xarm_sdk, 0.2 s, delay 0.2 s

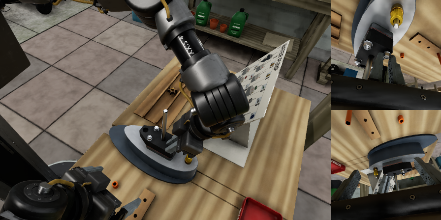R 466 -8 992, 17 56 -81, -96 29 0, 110. L 544 160 948, -47 -8 -88, 17 -99 0, 12. Base. Camera 602 -128 1468, -18 61 -77, 94 34 5
right.set_servo_cartesian([465.8, -8.0, 991.7, -179.9, 36.1, -107.0])
right.set_gripper_position(847)
left.set_servo_cartesian([543.9, 160.2, 948.0, 179.9, 28.3, 9.6])
left.set_gripper_position(93)
base.move(0.0, 0.0, 0.0)

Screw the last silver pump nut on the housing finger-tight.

right.set_servo_cartesian([465.8, -7.1, 991.8, -179.9, 36.1, -106.9])
left.set_servo_cartesian([544.1, 160.8, 947.8, 180.0, 28.0, -9.8])
left.set_gripper_position(1)
